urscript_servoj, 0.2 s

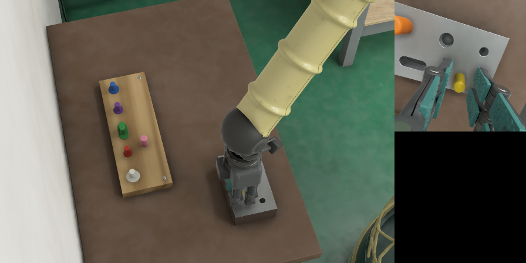R joints 144 -14 31 103 -13 -39 22, 642 142 890, 0 0 -100, -34 94 0, 30. Torso joints 538. Camera 632 761 2097, 8 -53 -85, -99 -13 -2
servoj([2.5059, -0.2440, 0.5404, 1.8044, -0.2185, -0.6862, 0.3915])
rq_move(186)
set_torso([0.538])

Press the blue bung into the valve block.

servoj([2.5166, -0.2394, 0.5456, 1.8014, -0.2154, -0.7003, 0.3902])
